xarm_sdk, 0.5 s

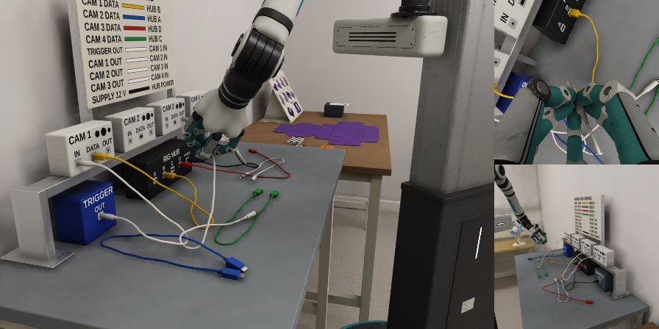R 76 605 186, 66 14 -74, -72 -15 -68, 14, tips 0 -14 144, 11 -4 142, 11 10 144, -11 10 144, -12 -4 142. Base. Camera -718 922 401, 85 -45 -29, -47 -88 0
arm.set_servo_cartesian([76.1, 604.6, 186.1, -137.5, 0.0, -78.3])
arm.set_gripper_position(74)
arm.move_thumb(0.0, -14.3, 143.6)
arm.move_index(10.9, -3.8, 142.0)
arm.move_middle(11.1, 10.3, 143.7)
arm.move_ring(-11.3, 10.1, 143.7)
arm.move_little(-11.6, -4.1, 141.7)
base.move(0.0, 0.0, 0.0)

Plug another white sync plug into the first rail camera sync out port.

arm.set_servo_cartesian([151.1, 703.9, 175.1, -136.4, 0.1, -48.3])
arm.set_gripper_position(2)
arm.move_thumb(0.0, -14.6, 143.4)
arm.move_index(10.3, -3.0, 141.3)
arm.move_middle(6.3, 8.2, 141.9)
arm.move_ring(-6.3, 7.9, 141.2)
arm.move_little(-11.2, -3.3, 141.3)
